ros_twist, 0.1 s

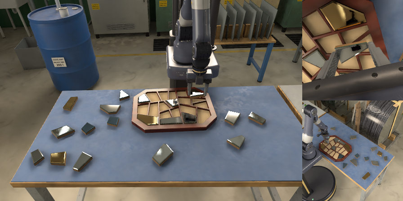R 341 31 76, 0 -1 -100, 9 100 0, 65. Base. Camera 1195 -135 722, -78 -5 -63, -3 100 -5

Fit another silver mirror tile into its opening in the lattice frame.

twist: {linear: {x: -0.047, y: 0.045, z: -0.057}, angular: {x: -0.03, y: -0.02, z: 0.19}}
gripper: {position: 0.056}
cmd_vel: {linear: {x: 0.000, y: 0.000}, angular: {z: 0.00}}
